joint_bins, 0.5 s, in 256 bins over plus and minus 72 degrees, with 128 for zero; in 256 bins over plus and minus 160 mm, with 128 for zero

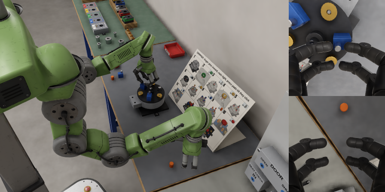R joints 30 -7 44 81 107 163 36, 425 -399 99, 0 0 -100, 76 65 0, 29, tips 18 -23 130, 18 23 131, -18 23 131, -18 -22 130. L joints -16 23 33 54 128 139 61, 590 51 114, 1 -2 -100, -14 99 -2, 17, tips 18 18 130, 18 -15 131, -18 -11 129, -18 11 129. Torso joints 795. Base. Camera -75 -721 1012, 46 55 -70, 76 -65 -1

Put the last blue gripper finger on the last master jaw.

128 128 128 128 128 128 128 59 128 128 128 128 128 128 128 128 128 128 128 128 128 128 130 128 127 130 127 41 128 126 128 128 129 128 128 127 128 128 129 129 128 128 128 128
